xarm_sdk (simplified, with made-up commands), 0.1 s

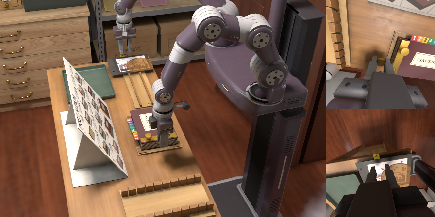R 376 -514 925, 0 1 -100, -100 5 0, 28. L 416 142 945, -1 1 -100, -5 -100 -1, 23. Base. Camera 842 1343 2129, -26 -73 -63, -95 32 2
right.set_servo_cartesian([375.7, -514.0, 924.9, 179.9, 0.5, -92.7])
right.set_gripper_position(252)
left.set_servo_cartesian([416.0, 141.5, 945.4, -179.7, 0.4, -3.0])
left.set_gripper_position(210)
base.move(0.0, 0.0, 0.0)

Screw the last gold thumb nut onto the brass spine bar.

right.set_servo_cartesian([375.9, -514.1, 924.8, 180.0, 0.5, -92.5])
left.set_servo_cartesian([393.6, 112.8, 948.7, -179.9, 0.7, -3.0])
left.set_gripper_position(142)
base.move(0.2, 0.1, 0.0)
